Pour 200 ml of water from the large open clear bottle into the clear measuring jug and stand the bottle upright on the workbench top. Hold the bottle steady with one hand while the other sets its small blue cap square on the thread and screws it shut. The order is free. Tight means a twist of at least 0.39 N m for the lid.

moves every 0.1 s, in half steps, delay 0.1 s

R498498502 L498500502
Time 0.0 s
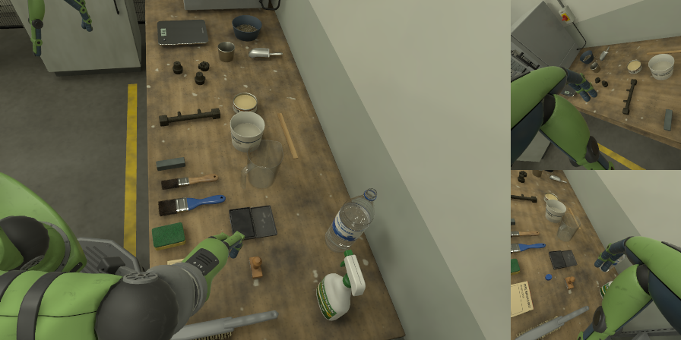C556 R490648290500600500555500583118t515472641i523610644m506610644e385600270 L395627424500600500445500417118t515527641i523390644m506390644e284589404

R501500504502504498500
R509506509506512497500
R518514518513524494500
R527524528519536490500 L496498499
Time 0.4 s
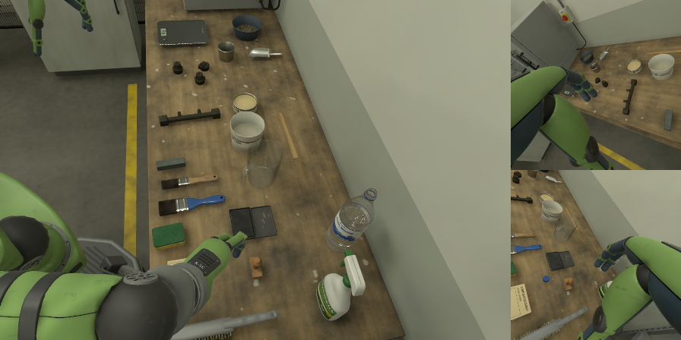C556 R491648291501600502559498581118t515472641i523610644m506610644e385600270 L395628424500600500445500417118t515527641i523390644m506390644e285589404

R536530537526546487500
R541536541528552483500
R545538546531556482500
R547540546531558482500
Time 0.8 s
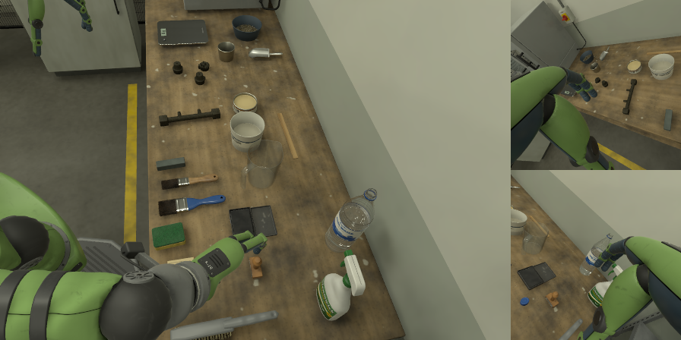C556 R500655299513598518580479556118t515472641i523610644m506610644e380600270 L395627424500600500445500417118t515527641i523390644m506390644e285589404

R546540548533558482500
R544540548533558482500
R544540548533558482500 L498500502
R544540548530558484500
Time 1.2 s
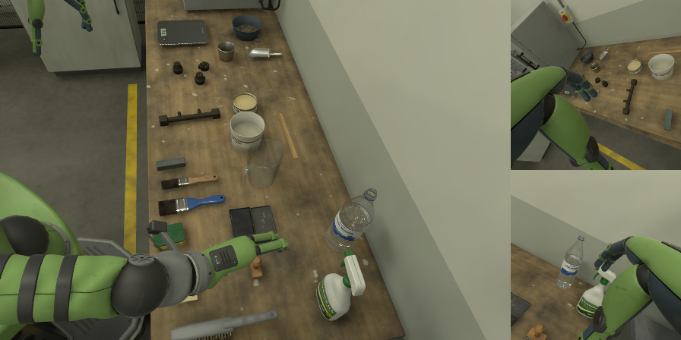C556 R510662308531591529591463519118t515472641i523610644m506610644e379599273 L394627424500600500445500417118t515527641i523390644m506390644e285589404

R544542550530558484500
R544544550530558484500
R544544552531558482500
R546544552530556484500
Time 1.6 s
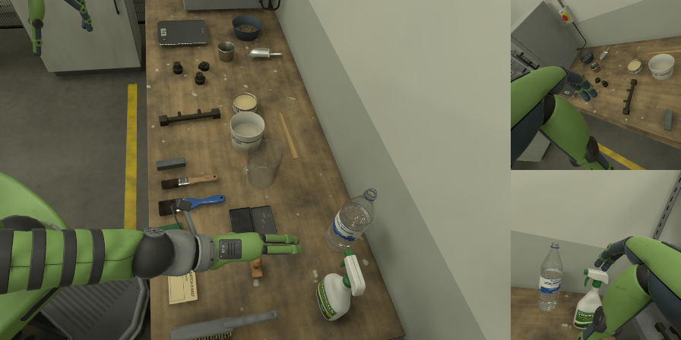C556 R519669317550581531586455478118t515472641i523610644m506610644e387597277 L395627424500600500445500417118t515527641i523390644m506390644e285589404

R550546555534554484500
R555550559538552483500
R562554566541548481500
R564556569543546481500
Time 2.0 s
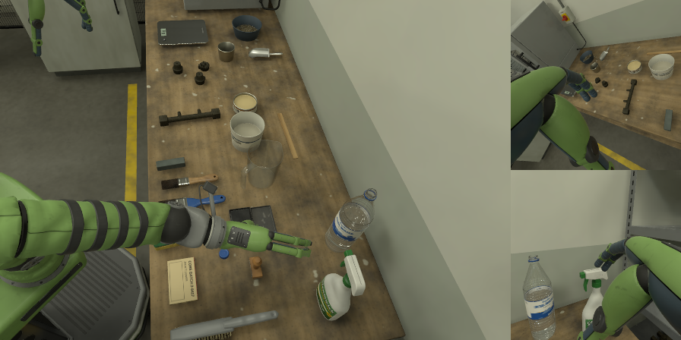C556 R530678327567568529569457442118t515472641i523610644m506610644e407595290 L395627424500600500445500417118t515527641i523390644m506390644e284589404

R566556571545546481500
R566556571545546481500
R566556571545546481500
R564556569545546481500
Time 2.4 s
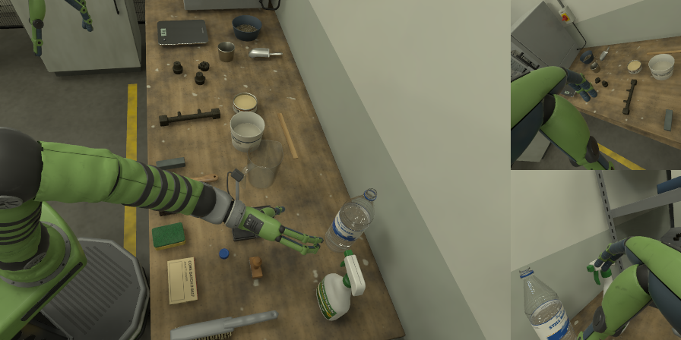C556 R542686337580554526548468418118t515472641i523610644m506610644e424597310 L395628424500600500445500417118t515527641i523390644m506390644e284589404

R559554562547546482500
R554552553547546482500
R555556547540540485500
R563568546530530490500
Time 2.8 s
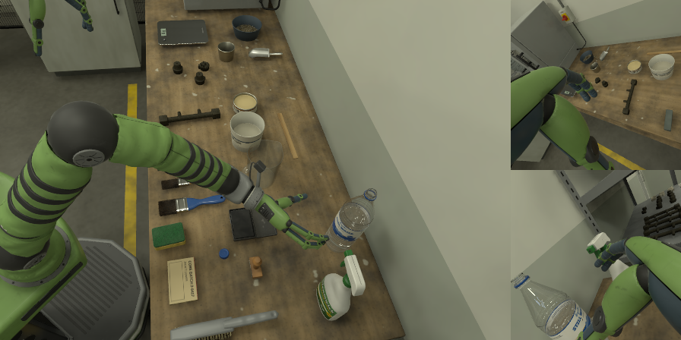C556 R554695348591539515520490403118t515472641i523610644m506610644e439607335 L395628424500600500445500417118t515527641i523390644m506390644e284589404

R569580541517518494500
R570586533
R560576520
R545560510
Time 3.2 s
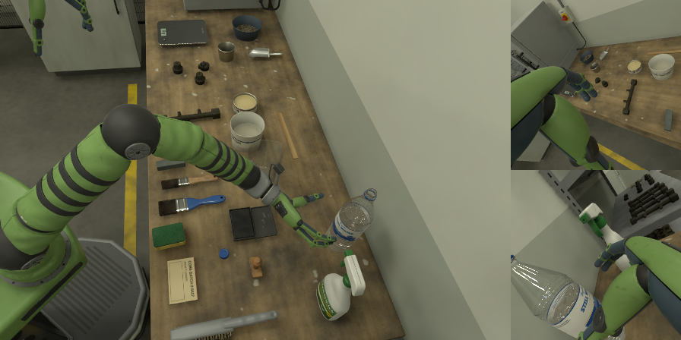C556 R567710354594534508509500400118t515472641i523610644m506610644e451622350 L395628425500600500445500417118t515527641i523390644m506390644e284589404

R526536505500500500500
R510516501
hold
hold
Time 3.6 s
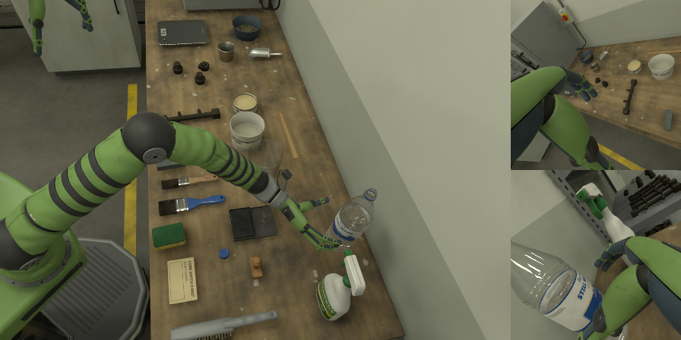C556 R572717355594534508509500400118t515472641i523610644m506610644e457631354 L395628424500600500445500417118t515527641i523390644m506390644e284589404

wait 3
R496494499
R494492499
hold
hold
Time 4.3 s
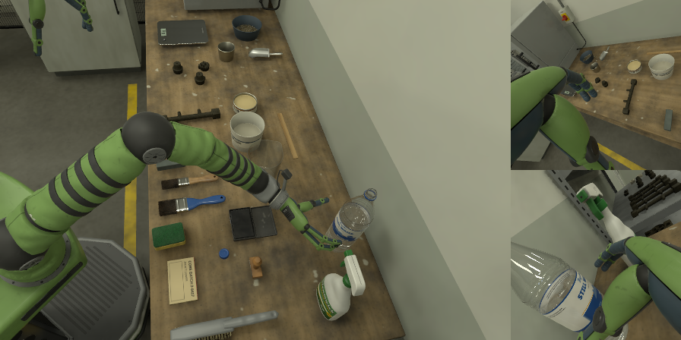C556 R571716355594534508509500400118t515472641i523610644m506610644e456631354 L395628424500600500445500417118t515527641i523390644m506390644e284589404

hold
R518504500
R540512503
R562522506
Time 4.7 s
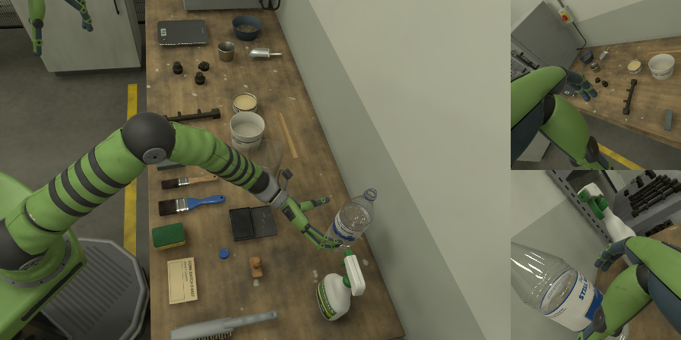C556 R573717355594534508509500400118t515472641i523610644m506610644e457631354 L395628424500600500445500417118t515527641i523390644m506390644e284589404

R571526509
R569524511
R563520512
R547514510
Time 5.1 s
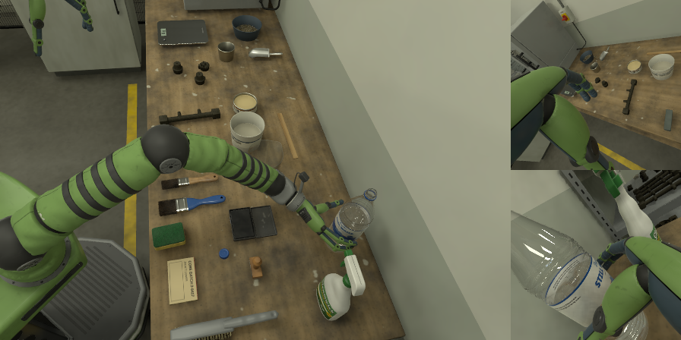C556 R587722357594534508509500400118t515472641i523610644m506610644e464645356 L395628424500600500445500417118t515527641i523390644m506390644e284589404

R533510508
R517506506
R506500503
hold
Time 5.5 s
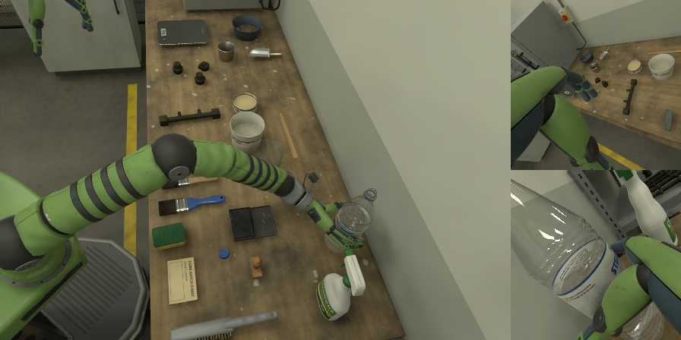C556 R592724359594534508509500400118t515472641i523610644m506610644e466649357 L395628424500600500445500417118t515527641i523390644m506390644e284589404

hold
Rt500502501i500497500m500497500
Rt500504502i500495500m500495500
Ri500495500m500495500
Rt500504501i500495500m500495500
Rt500505501i500495500m500495500
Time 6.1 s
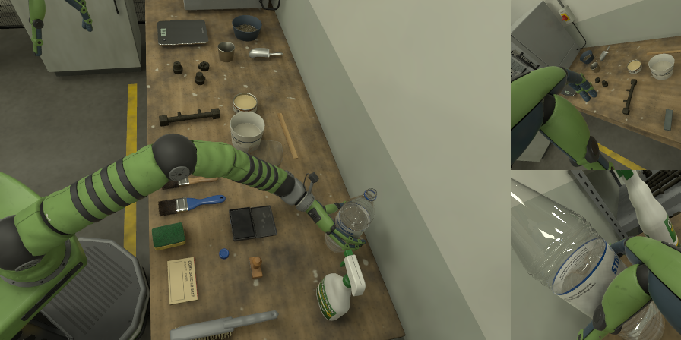C556 R592724359594534508509500400116t515475642i523606644m506606644e466650357 L395628424500600500445500417118t515527641i523390644m506390644e284589404

Ri500495500m500495500
Rt500508501i500495500m500495500
Rt500507503i500495500m500495500
Rt500505501i500495500m500495500
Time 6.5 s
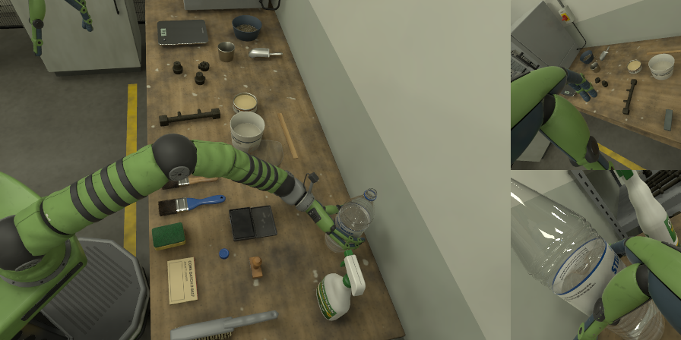C556 R592724359594534508509500400103t515481644i523600644m506600644e466650357 L395628424500600500445500417118t515527641i523390644m506390644e284589404

Rt500501500i500495500m500495500
Rt500496499i500495500m500495500
Rt500492498i500495500m500499500
Rt500493498i500495500m500501500
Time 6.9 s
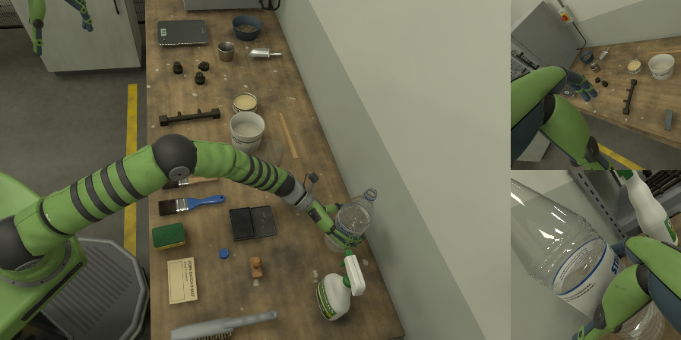C556 R592724358594534508509500400095t515483645i523593644m506595644e466650357 L395628424500600500445500417118t515527641i523390644m506390644e284589404

Ri500499500m500499500
Rt500507502i500495500m500496500
Rt500521505i499487499m500492499
Rt500533506i499479498m500488499
Rt500530503i499480497m500489498
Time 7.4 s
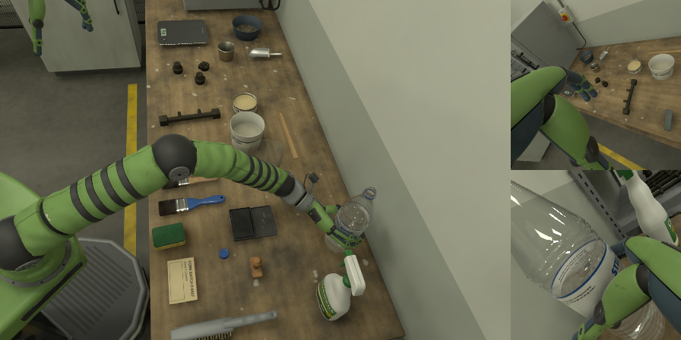C556 R592724358594534508509500400083t515491647i523586643m506591643e466650357 L395628424500600500445500417118t515527641i523390644m506390644e284589404

Rt501524500i498474495m500482497
Rt501527497
R497496496500500500500t502532500i498470496m499479497
Rm499479497
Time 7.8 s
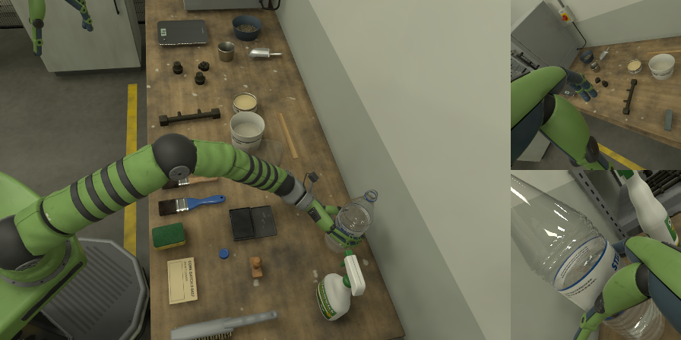C556 R592724359594534509509500400094t515486642i523595642m507596645e466650357 L395628425500600500445500417118t515527641i523390644m506390644e284589404

hold
R497498496t500531503m499476496 L496498499
hold
hold
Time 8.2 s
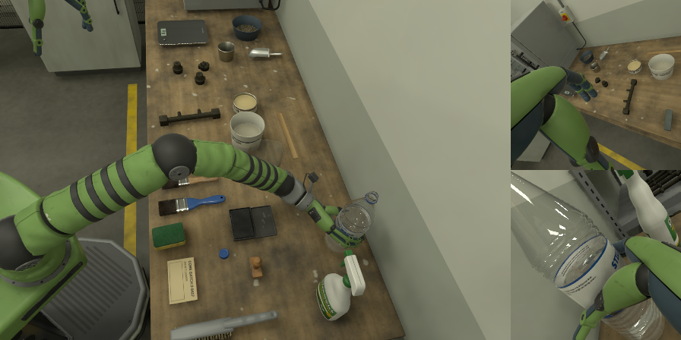C556 R592724359594534509509500400093t516488642i523596642m507597645e466650357 L395627425500600500445500417118t515527641i523390644m506390644e284589404

R497482496
R494464497
R482438500
R469422506496498499500t503532503
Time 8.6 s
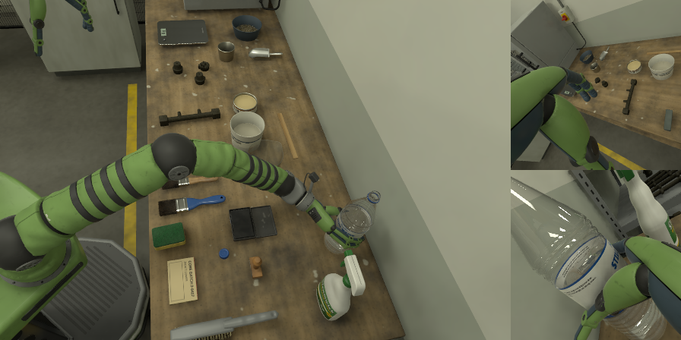C556 R592720359594534509509500400093t514488642i522597642m506597645e465646356 L395628424500600500444500417118t515527641i523390644m506390644e284589404

R461432507486490498500 L492498499
R465458504474480499500
R466480502468474498500e478472511
R464490501464472497500
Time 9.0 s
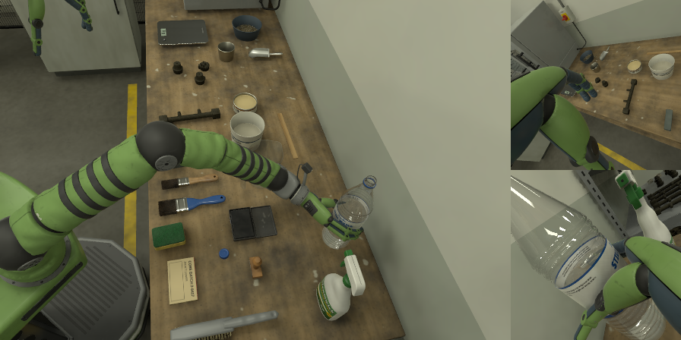C556 R586712360593534514519488402093t515489642i522597642m506597645e460637356 L395627424500600500445500417118t515527641i523390644m506390644e284589404

R455492506464470497500
R447492507464470497500
R445496507464472497500
R444498509464472497500
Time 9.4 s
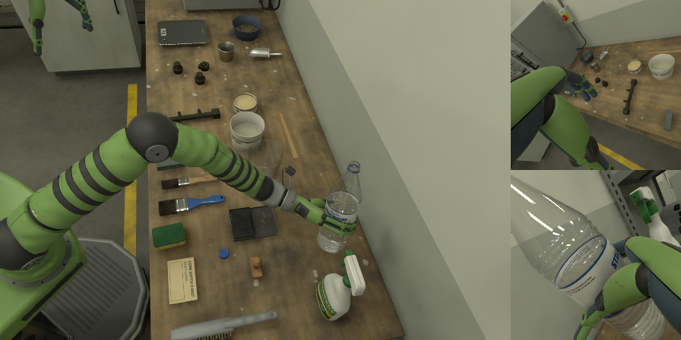C556 R577712362590536523535468412093t515489642i522597642m506596645e456633357 L395627424500600500445500417118t515527641i523390644m506390644e284589404

R447498507464472497500t502533503m500477495
R447496507464470497500
R451496504464470497500
R455496504464470497500
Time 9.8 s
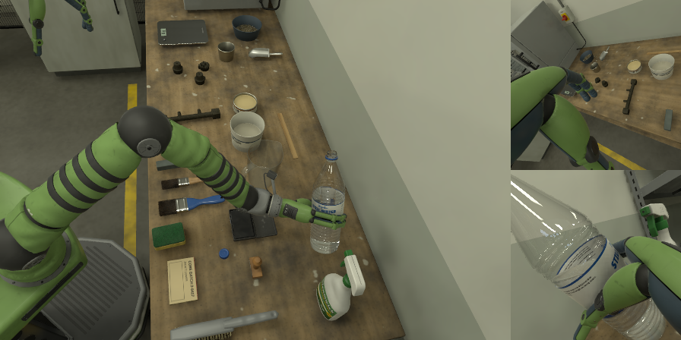C556 R568713364586541530549449429093t516489642i522597642m506596645e454629357 L395628424500600500445500417118t515527641i523390644m506390644e284589404

R459498503464472497500
R463498503464472497500
R466496502464470497500t500534503
R468496502464472495500
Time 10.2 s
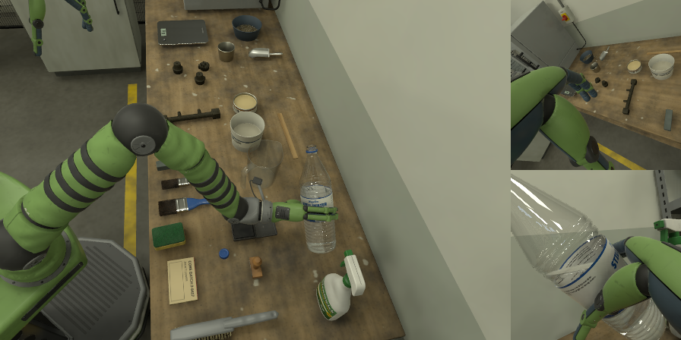C556 R562714365581546536559436451093t516489642i522597642m506596645e452627356 L395628424500600500445500417118t515527641i523390644m506390644e284589404

R466498502463476493500
R465502504461484491500
R465504504459490487500
R468506502458496483500
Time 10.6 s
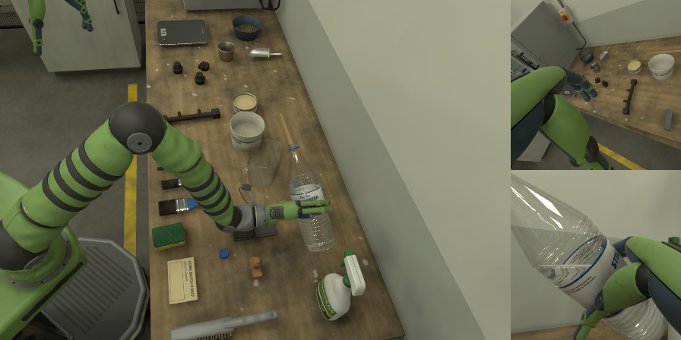C556 R556716366579551534560424474093t516489642i522597642m506596645e451627358 L395628424500600500445500417118t515527641i523390644m506390644e284589404

R472508500458498481500
R480510499458500481500
R488508497464500481500t500535502i500464497m499477494e500538548
R492506497470500484500e501536542
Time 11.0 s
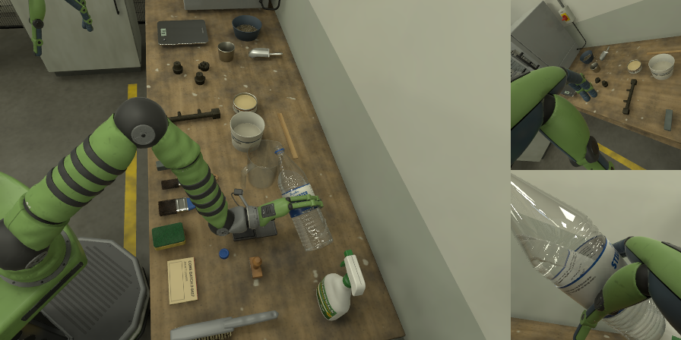C556 R553718365585548523550414494093t516489642i522597642m506596645e451632365 L395627424500600500445500417118t515527641i523390644m506390644e284589404

R494502497477500489500e500528530
R496500498483500492500
hold
R496494498494500497500t500532503i499464497m500478496
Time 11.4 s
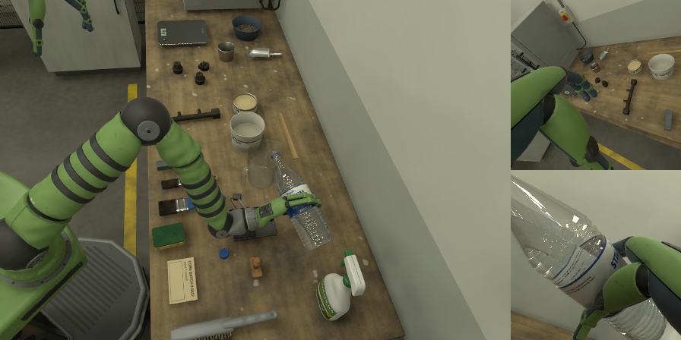C556 R553720364587545518546411504093t516489642i522597642m506597645e451636369 L395628424500600500445500417118t515527641i523390644m506390644e284589404

hold
hold
hold
hold
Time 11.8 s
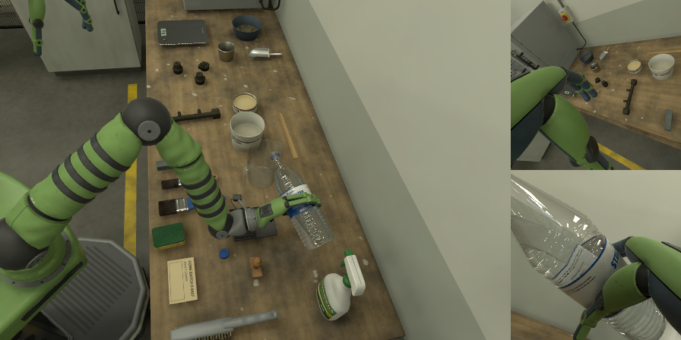C556 R553720364588545518545411505093t516489642i522597642m507597645e451636370 L395628424500600500445500417118t515527641i523390644m506390644e284589404

hold
hold
hold
hold
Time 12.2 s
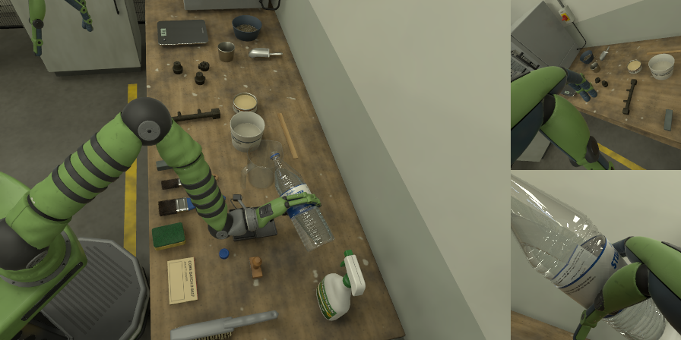C556 R553720364588545518545411505093t516489642i522597642m507597645e451637370 L395628424500600500445500417118t515527641i523390644m506390644e284589404

hold
hold
hold
hold
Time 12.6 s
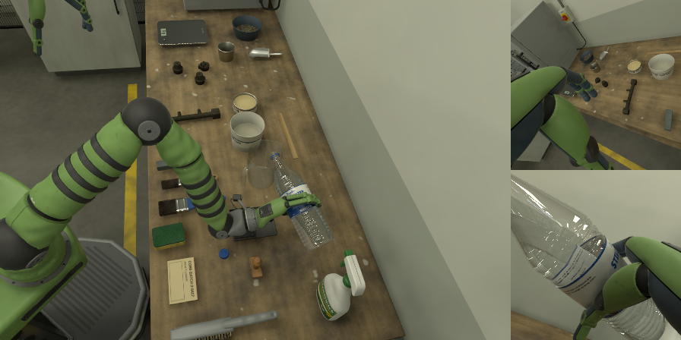C556 R553720364588545518545411505093t516489642i522597642m507597645e451637370 L395628424500600500445500417118t515527641i523390644m506390644e284589404

hold
hold
Re508492481
Re515484458
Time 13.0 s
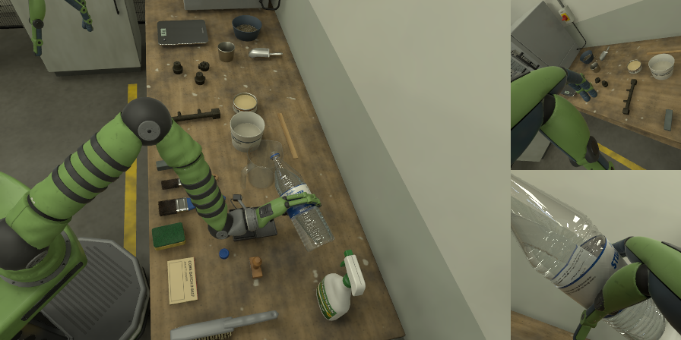C556 R553720364588545518545411505093t516489642i522597642m507597645e451637370 L395628424500600500445500417118t515527641i523390644m506390644e284589404

Re524478439
Re528474419
Re535468402
hold
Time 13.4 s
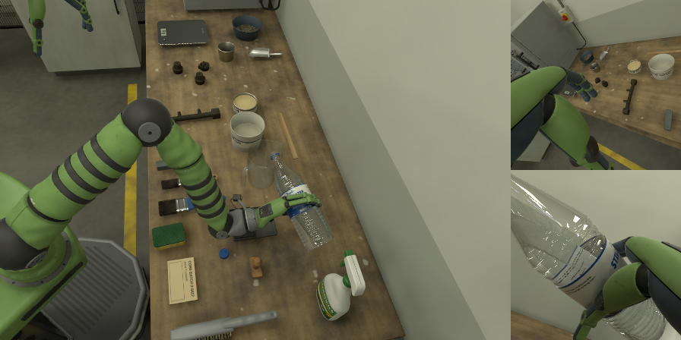C556 R553720364588545518545411505093t516489642i522597642m507597645e452636369 L395628424500600500445500417118t515527641i523390644m506390644e284589404

R499486496498500500500e524476422
Re505492474
hold
hold
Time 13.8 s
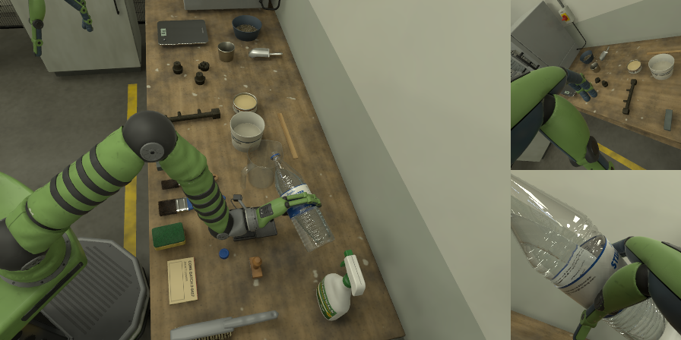C556 R553720364588545517545411505093t516489642i522597642m507597645e456632356 L395628425500600500445500417118t515527641i523390644m506390644e284589404

hold
hold
hold
hold
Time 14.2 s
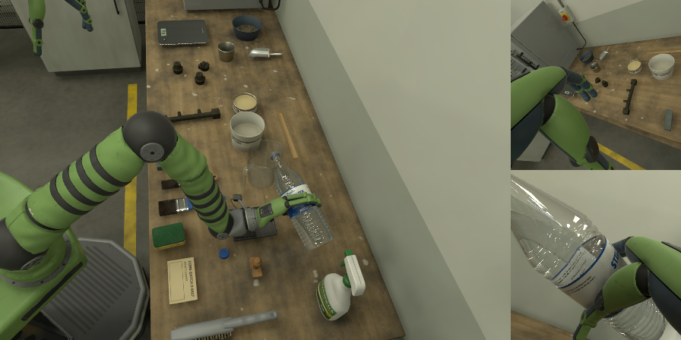C556 R554720364587545517545411505093t516489642i522597642m507597645e456632355 L395628424500600500445500417118t515527641i523390644m506390644e284589404

hold
hold
hold
hold
